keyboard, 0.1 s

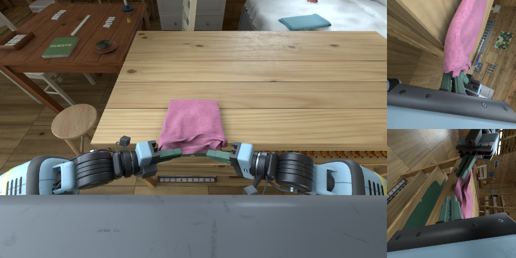R 56 419 169, -83 42 37, -38 -91 17, 3. L -51 420 174, 83 43 37, 39 -90 18, 4. Base. Head 0 58. Camera 1265, 0 85 53, 100 0 0

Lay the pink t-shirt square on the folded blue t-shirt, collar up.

R> s2 z3 L> a1 r1 s2 x4
